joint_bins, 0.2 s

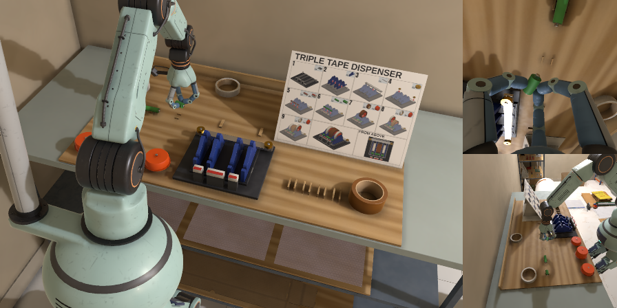R joints -8 36 94 -2 42 26, 518 72 88, 0 0 -100, 96 -30 0, 11, tips 0 -29 133, 6 1 133, -6 1 133. Torso joints 280. Base. Camera -612 -445 1035, 69 21 -69, 32 -95 3

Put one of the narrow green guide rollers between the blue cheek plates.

131 120 137 129 126 153 0 128 128 128 128 128 128 128 128 128 128 128 128 128
